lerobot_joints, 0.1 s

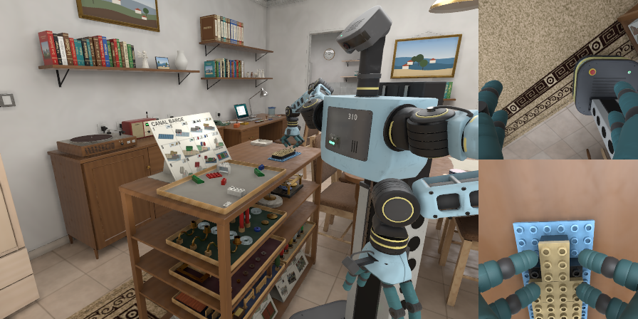R joints 59 136 -115 64 -46 63 -29, -114 -735 36, -1 0 -100, -52 85 1, 34, tips 19 -25 109, 19 25 109, -19 25 109, -19 -25 109. L joints 72 101 -93 137 -103 74 -52, 282 343 -1, 0 0 -100, 0 -100 0, 112, tips 19 66 131, 19 -66 131, -19 -66 131, -19 66 131. Torso joints 669. Base. Camera 663 667 421, -29 -92 -27, -95 31 -2
{"right_j1.pos": 58.7, "right_j2.pos": 135.9, "right_j3.pos": -114.6, "right_j4.pos": 64.0, "right_j5.pos": -45.8, "right_j6.pos": 62.8, "right_j7.pos": -29.5, "right_grip.pos": 30, "right_thumb_x.pos": 18.6, "right_thumb_y.pos": -24.8, "right_thumb_z.pos": 109.0, "right_index_x.pos": 18.6, "right_index_y.pos": 25.0, "right_index_z.pos": 109.4, "right_middle_x.pos": -18.6, "right_middle_y.pos": 24.9, "right_middle_z.pos": 109.1, "right_ring_x.pos": -18.6, "right_ring_y.pos": -25.3, "right_ring_z.pos": 109.5, "left_j1.pos": 71.8, "left_j2.pos": 100.8, "left_j3.pos": -93.1, "left_j4.pos": 137.2, "left_j5.pos": -102.7, "left_j6.pos": 73.6, "left_j7.pos": -51.9, "left_grip.pos": 100, "left_thumb_x.pos": 18.5, "left_thumb_y.pos": 66.1, "left_thumb_z.pos": 131.0, "left_index_x.pos": 18.6, "left_index_y.pos": -66.1, "left_index_z.pos": 131.0, "left_middle_x.pos": -18.6, "left_middle_y.pos": -66.1, "left_middle_z.pos": 131.0, "left_ring_x.pos": -18.6, "left_ring_y.pos": 66.1, "left_ring_z.pos": 131.0, "t1.pos": 669.1, "forward.pos": 0.0, "left.pos": 0.0, "turn_left.pos": 0.0}

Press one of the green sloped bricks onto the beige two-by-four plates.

{"right_j1.pos": 53.7, "right_j2.pos": 139.2, "right_j3.pos": -110.2, "right_j4.pos": 68.4, "right_j5.pos": -44.4, "right_j6.pos": 63.6, "right_j7.pos": -23.9, "right_grip.pos": 30, "right_thumb_x.pos": 18.6, "right_thumb_y.pos": -25.0, "right_thumb_z.pos": 109.1, "right_index_x.pos": 18.6, "right_index_y.pos": 24.9, "right_index_z.pos": 109.5, "right_middle_x.pos": -18.6, "right_middle_y.pos": 24.6, "right_middle_z.pos": 109.2, "right_ring_x.pos": -18.6, "right_ring_y.pos": -24.4, "right_ring_z.pos": 109.7, "left_j1.pos": 71.8, "left_j2.pos": 100.8, "left_j3.pos": -93.1, "left_j4.pos": 137.1, "left_j5.pos": -102.7, "left_j6.pos": 73.5, "left_j7.pos": -51.9, "left_grip.pos": 100, "left_thumb_x.pos": 18.5, "left_thumb_y.pos": 66.1, "left_thumb_z.pos": 131.0, "left_index_x.pos": 18.6, "left_index_y.pos": -66.1, "left_index_z.pos": 131.0, "left_middle_x.pos": -18.6, "left_middle_y.pos": -66.1, "left_middle_z.pos": 131.0, "left_ring_x.pos": -18.6, "left_ring_y.pos": 66.2, "left_ring_z.pos": 131.0, "t1.pos": 669.1, "forward.pos": 0.0, "left.pos": 0.0, "turn_left.pos": 0.0}
